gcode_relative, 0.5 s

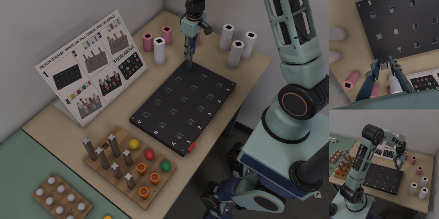R 497 -176 137, 0 0 -100, -1 100 0, 30. Camera 84 574 929, 33 -46 -82, -80 -59 0

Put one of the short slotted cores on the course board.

G91 G1 X-0.6 Y1.6 Z41.4
